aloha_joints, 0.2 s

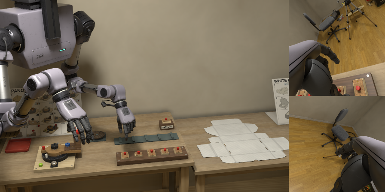R joints 19 17 123 -164 104 -171, 488 -203 1243, 0 0 -100, 100 0 0, 96, tips 15 -12 123, 26 105 124, 5 106 125, -16 106 122, -40 102 103. L joints -29 -3 124 13 -60 -27, 299 219 992, 0 0 -100, -93 36 0, 46, tips 15 -5 123, 24 -88 124, 5 -43 74, -11 -40 66, -27 -38 59. Torso joints 783. Base. Camera 1451 -933 1879, -61 69 -38, 76 65 -2
[-0.515, -0.060, 2.161, 0.225, -1.054, -0.471, 0.48, 0.015, -0.005, 0.123, 0.024, -0.088, 0.124, 0.005, -0.043, 0.074, -0.011, -0.040, 0.066, -0.027, -0.038, 0.059, 0.333, 0.289, 2.151, -2.859, 1.813, -2.979, 1.00, 0.015, -0.012, 0.123, 0.026, 0.105, 0.124, 0.005, 0.106, 0.125, -0.016, 0.106, 0.122, -0.040, 0.102, 0.103, 0.783, 0.000, 0.000, 0.000]

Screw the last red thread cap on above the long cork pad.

done
